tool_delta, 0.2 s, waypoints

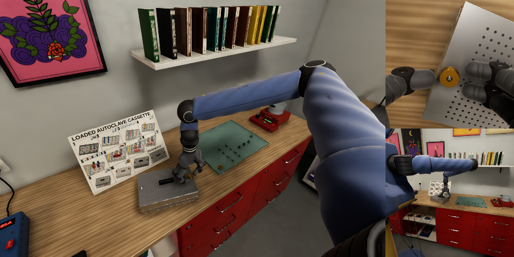R -14 692 557, 0 100 -1, -83 0 -55, 33, tips 0 -28 158, 15 27 160, -15 27 160. Base. Camera 763, 0 59 81, 100 0 0

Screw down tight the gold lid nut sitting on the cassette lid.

R499499500500500449500t500500500i500500500m500501500 B500500500
